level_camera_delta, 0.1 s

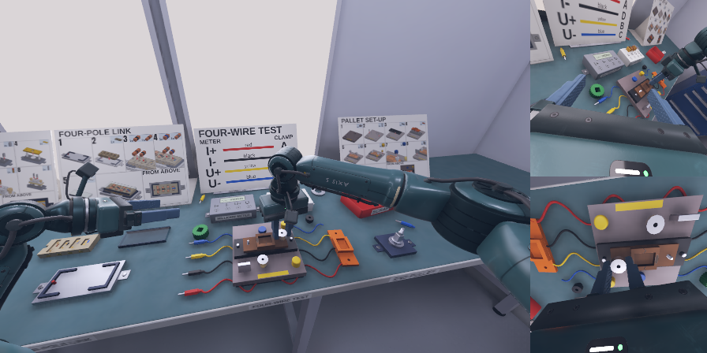R 45 390 355, 1 100 0, -95 0 -30, 25. L -242 293 342, 67 40 62, 74 -28 -62, 110. Base. Camera 458, 0 51 86, 100 0 0

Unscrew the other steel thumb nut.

R499497500500488500475 L500500500 B500500500
